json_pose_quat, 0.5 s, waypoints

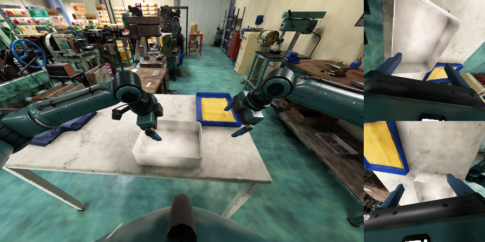R 491 -201 193, 35 23 -91, -93 -7 -37, 110. L 471 91 195, 38 -18 -91, 92 7 38, 110. Base. Head 0 40. Camera 114 0 510, 77 0 -64, 0 -100 0
{"right": {"position": [0.491, -0.201, 0.193], "rotation": [0.208, -0.730, 0.649, -0.053], "gripper": 0.110}, "left": {"position": [0.471, 0.091, 0.195], "rotation": [0.206, 0.680, 0.700, 0.070], "gripper": 0.110}, "base": [0.000, 0.000, 0.000], "head": [-0.002, 0.697]}

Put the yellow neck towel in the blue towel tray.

{"right": {"position": [0.492, -0.201, 0.193]}, "base": [-0.122, 0.036, 0.131], "head": [0.001, 0.697]}
